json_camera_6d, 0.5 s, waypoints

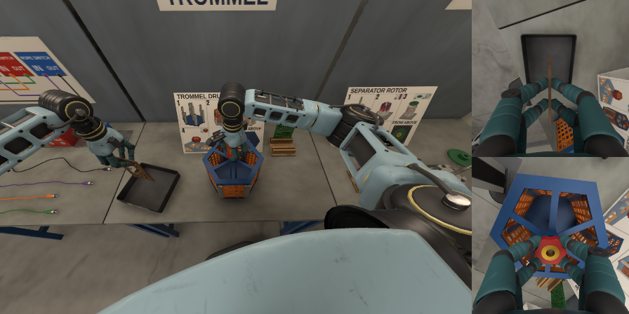R -9 -17 572, 0 56 83, -60 -67 44, 22, tips 19 -19 130, 19 19 131, -19 17 130, -19 -17 130. L -380 10 539, 0 55 83, 26 -80 54, 0, tips 19 6 131, 19 -8 131, -19 -8 130, -19 6 130. Base. Camera 696, 0 -55 -83
{"right": {"position": [-0.009, -0.017, 0.572], "rotation": [-0.800, 0.498, -0.334, -0.600, -0.666, 0.443], "gripper": 0.022, "thumb": [0.019, -0.019, 0.130], "index": [0.019, 0.019, 0.131], "middle": [-0.019, 0.017, 0.130], "ring": [-0.019, -0.017, 0.130]}, "left": {"position": [-0.380, 0.010, 0.539], "rotation": [-0.967, -0.213, 0.142, 0.256, -0.805, 0.535], "gripper": 0.000, "thumb": [0.019, 0.006, 0.131], "index": [0.019, -0.008, 0.131], "middle": [-0.019, -0.008, 0.130], "ring": [-0.019, 0.006, 0.130]}, "base": [0.000, 0.000, 0.000]}

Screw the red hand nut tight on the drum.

{"right": {"position": [-0.010, -0.017, 0.571], "rotation": [-0.952, 0.255, -0.169, -0.306, -0.791, 0.530], "gripper": 0.007, "thumb": [0.018, 0.000, 0.122], "index": [0.019, -0.010, 0.117], "middle": [-0.019, -0.009, 0.116], "ring": [-0.019, 0.009, 0.117]}, "left": {"position": [-0.380, 0.010, 0.538], "rotation": [-0.966, -0.214, 0.144, 0.258, -0.805, 0.534], "gripper": 0.000, "thumb": [0.019, -0.008, 0.124], "index": [0.019, 0.014, 0.118], "middle": [-0.019, 0.016, 0.116], "ring": [-0.019, -0.014, 0.118]}, "base": [0.000, 0.000, 0.000]}
